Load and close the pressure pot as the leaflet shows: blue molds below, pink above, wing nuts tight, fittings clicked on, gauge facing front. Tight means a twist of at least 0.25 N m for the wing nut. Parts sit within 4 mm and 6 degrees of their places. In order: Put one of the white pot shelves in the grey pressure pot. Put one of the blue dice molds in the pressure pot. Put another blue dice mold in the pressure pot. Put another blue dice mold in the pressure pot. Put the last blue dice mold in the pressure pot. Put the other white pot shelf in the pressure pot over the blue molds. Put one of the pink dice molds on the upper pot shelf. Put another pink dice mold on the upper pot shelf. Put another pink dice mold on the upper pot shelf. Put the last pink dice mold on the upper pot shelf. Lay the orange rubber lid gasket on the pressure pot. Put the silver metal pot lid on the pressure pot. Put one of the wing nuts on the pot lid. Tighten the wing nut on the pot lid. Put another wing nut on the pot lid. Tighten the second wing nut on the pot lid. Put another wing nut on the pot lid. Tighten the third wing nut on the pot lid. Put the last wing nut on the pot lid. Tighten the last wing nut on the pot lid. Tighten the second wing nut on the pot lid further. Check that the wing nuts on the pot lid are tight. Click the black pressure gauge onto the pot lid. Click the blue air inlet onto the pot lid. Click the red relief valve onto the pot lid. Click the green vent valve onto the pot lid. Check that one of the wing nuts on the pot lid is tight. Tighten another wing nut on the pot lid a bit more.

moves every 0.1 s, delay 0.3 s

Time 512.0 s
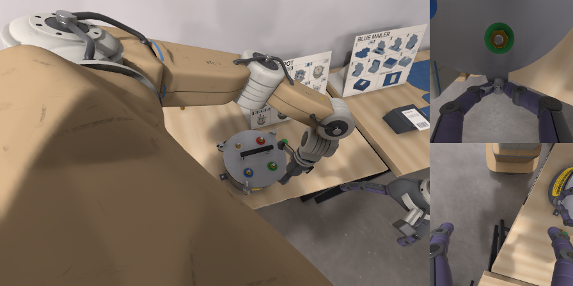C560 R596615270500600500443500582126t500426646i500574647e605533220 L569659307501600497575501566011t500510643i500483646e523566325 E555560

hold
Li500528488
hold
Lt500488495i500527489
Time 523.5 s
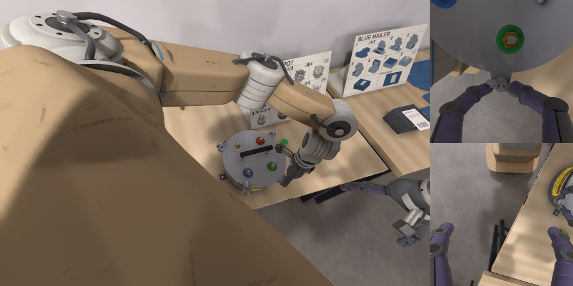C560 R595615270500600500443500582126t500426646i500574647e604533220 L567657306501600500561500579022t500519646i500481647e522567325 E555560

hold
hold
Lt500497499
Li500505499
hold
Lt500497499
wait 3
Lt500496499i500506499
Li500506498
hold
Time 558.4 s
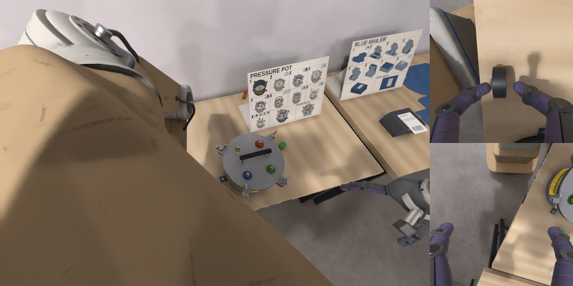C560 R596615270500600500443500582126t500426646i500574647e605533220 L477690281509600503468500595029t500524645i500478646e477595335 E555560

L499503498501500496500e492505495
L499503499502500496500e486506495
L498503499502501495500e484506494
L499503499502501495500e486505493
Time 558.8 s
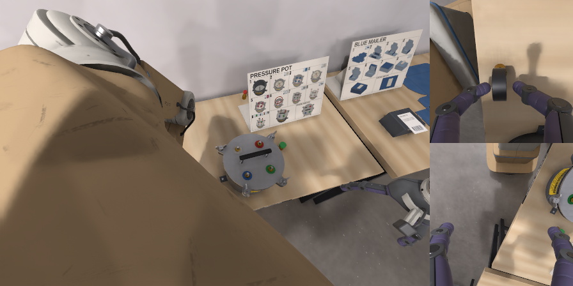C560 R596615270500600500443500582126t500426646i500574647e605534220 L477692281515599505468500595031t500524646i500477646e476596332 E555560

L499502499501500496500e491504495
L500500499501500497500e495503497
L500499499
hold
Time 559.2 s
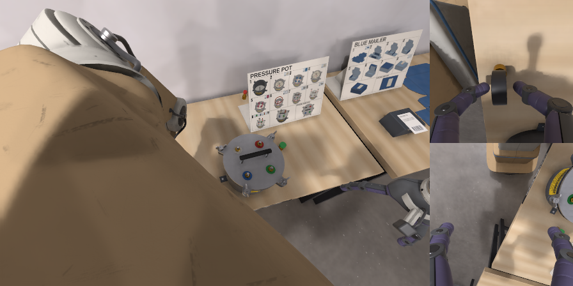C560 R596615270500600500443500582126t500426646i500574647e605534220 L477694281520598507469500595032t500524646i500476646e471598330 E555560

hold
hold
hold
hold
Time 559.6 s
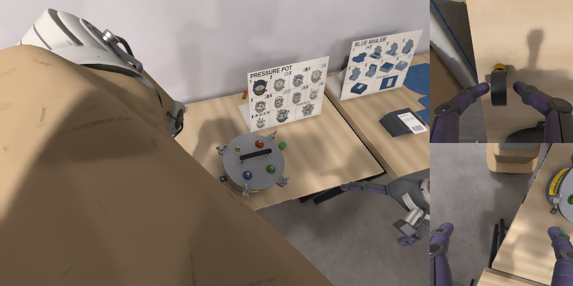C560 R596615270500600500443500582126t500426646i500574647e605534220 L477694281522597507469500595032t500524646i500476646e469599329 E555560

L500499498
hold
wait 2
L500500498
L500500497e495500500
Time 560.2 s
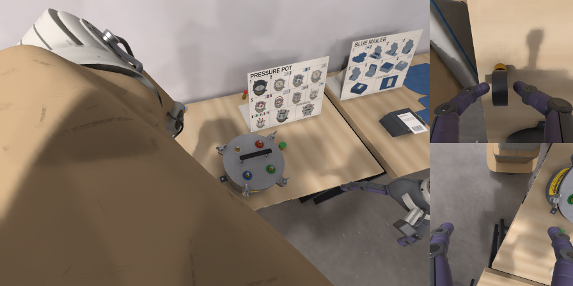C560 R596615270500600500443500582126t500426646i500574647e605534220 L477694281522597507469500595032t500524646i500476646e469599329 E555560

hold
hold
hold
Lt500495500i500504500
hold
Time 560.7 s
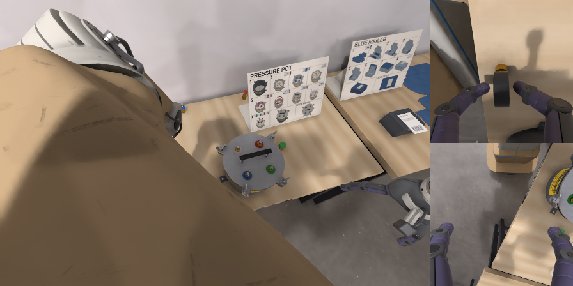C560 R596615270500600500443500582126t500426646i500574647e605534220 L477694280522597507469500595032t500524646i500476646e468600328 E555560

Lt500495500i500504500
Lt500495500i500504500
Lt500495500i500504500
Lt500495500i500504500
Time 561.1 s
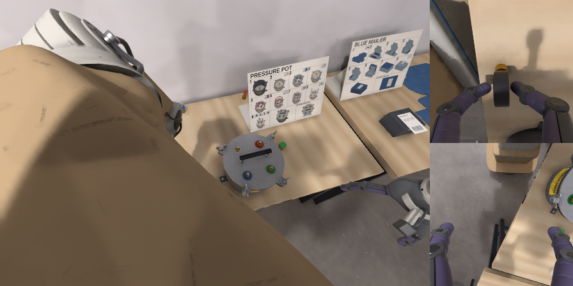C560 R596615270500600500443500582126t500426646i500574647e605534220 L477694280522597507469500595024t500520646i500479646e468600328 E555560

Lt500495500i500504500
Lt500499500i500501500
Lt500488495i500517493
Lt500477488i500533482
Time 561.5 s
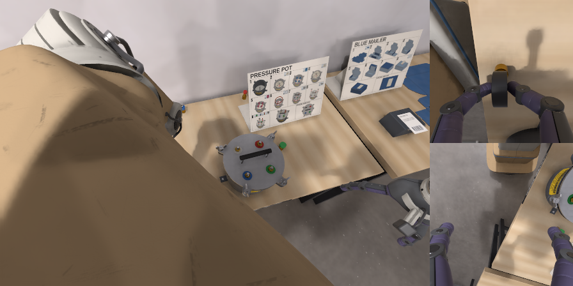C560 R596615270500600500443500582126t500426646i500574647e605534220 L477694280522597507469500595016t500515647i500483647e468600328 E555560

Lt500469481i500543471
hold
hold
L499493499i500543472
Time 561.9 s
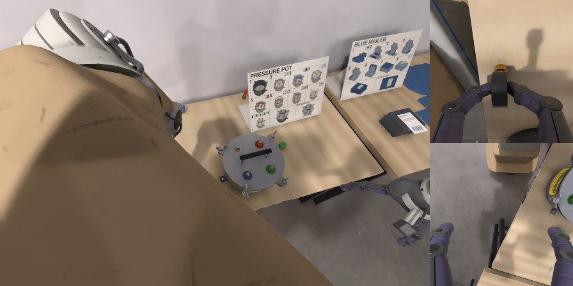C560 R596615270500600500443500582126t500426646i500574647e605534220 L477694280522597507469500595011t500513645i500485646e468600328 E555560

L500487500e498497505
L501480501e496496508
L502474503e494494510
L506469511500501500500e493490516
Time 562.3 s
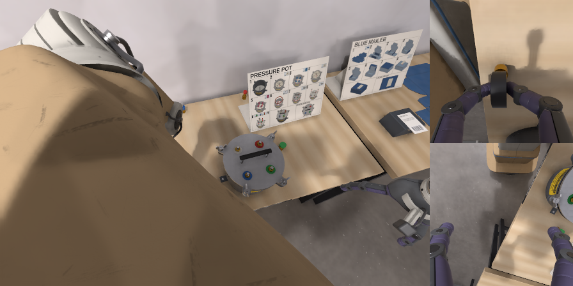C560 R596615270500600500443500582126t500426646i500574647e605534220 L477692281522597507469500595011t500512645i500485646e468599329 E555560

L510468519500502500500e490484523
L514468524500503499500e483479527
L516468525500503499500e475475528
L518468526500503499500e470470528
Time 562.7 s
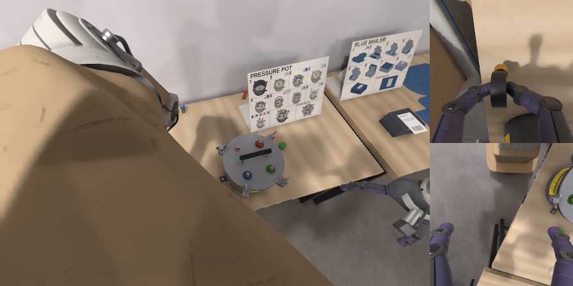C560 R596615270500600500443500582126t500426646i500574647e605534221 L480679285521597506470501595011t500512645i500485646e465594336 E555560

L519469526500503499500e469465527
L518473523e476464524
L515476520500501499500
L513478519
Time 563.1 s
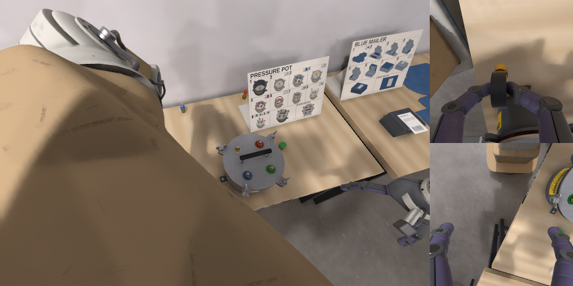C560 R596615270500600500443500582126t500426646i500574647e605533220 L488666297522597505475501597011t500512645i500485646e453582348 E555560

L513479519
L512479520
L513480523
L516479527
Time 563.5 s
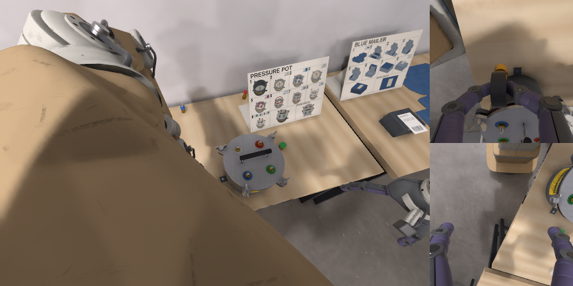C560 R596615270500600500443500582126t500426646i500574647e605534220 L495657305524597504476502597011t500512645i500485646e455570356 E555560

L520480530
L522486531
L526491530
L530495530
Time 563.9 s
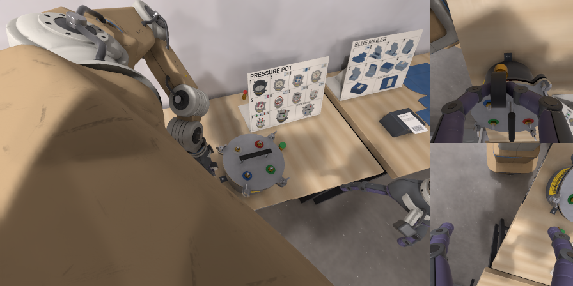C560 R596615270500600500443500582126t500426646i500574647e605534220 L503648317524597504476502597010t500512645i500485646e463559362 E555560

L532497528501500501500
L532499527
L528502524
L522505520
